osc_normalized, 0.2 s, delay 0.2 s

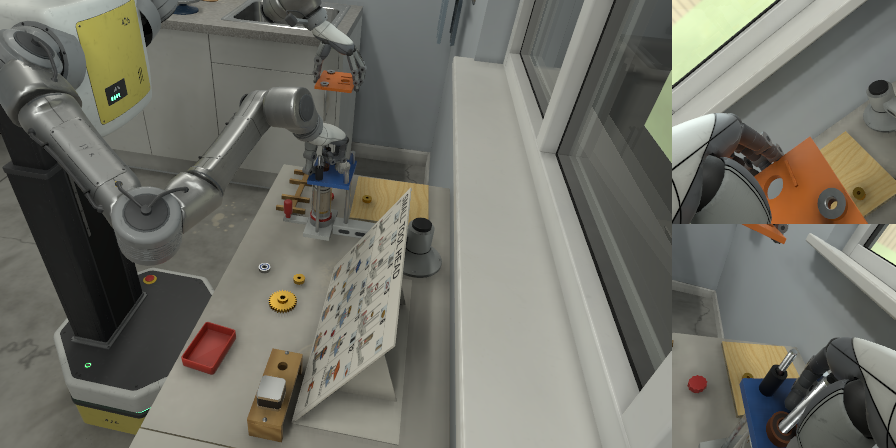R 596 -3 233, -4 12 -99, 62 78 7, 23, tips 15 24 121, 17 78 123, 6 47 80, -11 43 71. L 572 251 340, 0 0 -100, -100 -1 0, 91, tips 10 2 134, 25 -106 136, 7 -104 136, -11 -106 131. Base. Camera 779 -954 816, -12 78 -61, 98 19 5

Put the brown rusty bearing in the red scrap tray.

[0.000, 0.000, 0.000, 0.000, 0.000, 0.000, 0.65, 0.001, 0.025, 0.004, 0.002, -0.026, -0.003, 0.000, 0.000, 0.000, 0.000, 0.000, 0.000, 0.000, 0.000, 0.000, 0.000, 0.000, 0.000, -0.47, 0.006, -0.005, -0.006, 0.000, 0.000, 0.000, 0.000, 0.000, 0.000, 0.000, 0.000, 0.000, 0.000, 0.000, 0.000]
